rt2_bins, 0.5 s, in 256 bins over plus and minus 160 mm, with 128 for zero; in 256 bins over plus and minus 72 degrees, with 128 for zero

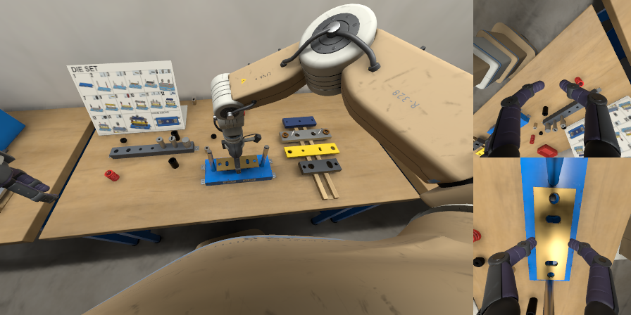R 401 -91 78, -1 -9 -100, -99 12 0, 49, tips 0 -33 146, 0 33 146. L 328 398 235, 0 0 -100, 71 71 0, 24, tips 0 20 146, 0 -20 147. Base. Head -13 56. Camera 88 -14 597, 54 -13 -83, -23 -97 0

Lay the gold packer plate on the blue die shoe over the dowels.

0 129 125 117 130 128 128 185 128 128 128 128 128 128 128 128 128 128 128 128 205 128 128 128 128 128 128 128 128 128 128 128
